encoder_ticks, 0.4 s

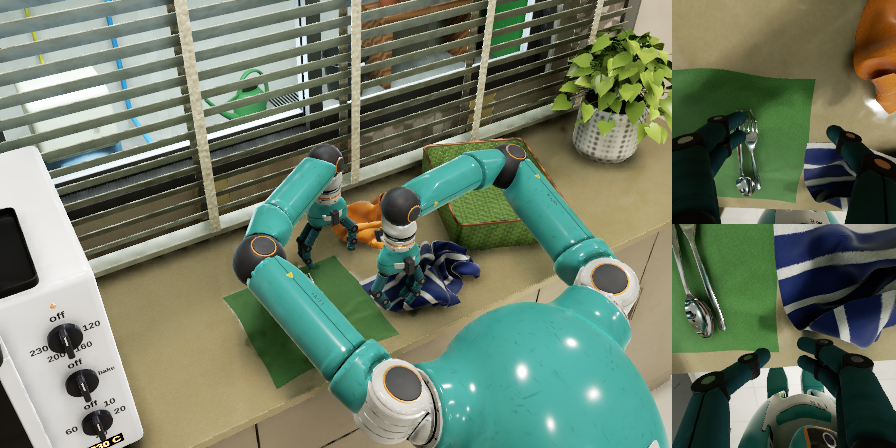R joints 130 39 -68 111 -71 96 14, 362 32 72, -1 -1 -100, -2 -100 1, 29, tips 0 -24 145, 12 22 147, -12 22 147. L joints 132 48 -84 77 109 -95 146, 565 76 65, -4 1 -100, -3 -100 -1, 90, tips 0 57 146, 12 -50 147, -12 -51 147. Torso joints 362. Base. Camera -439 632 1055, 68 -39 -62, -51 -86 -1
3531,2489,1278,3307,1241,3137,2208,29,0,-24,145,12,22,147,-12,22,147,3545,2592,1090,2922,3292,972,3710,90,0,57,146,12,-50,147,-12,-51,147,362,0,0,2048

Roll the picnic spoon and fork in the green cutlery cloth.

3530,2437,1263,3276,1218,3118,2229,30,0,-24,145,12,23,147,-12,23,147,3543,2542,1094,2850,3266,990,3687,60,0,44,146,12,-30,146,-12,-32,147,362,0,0,2048
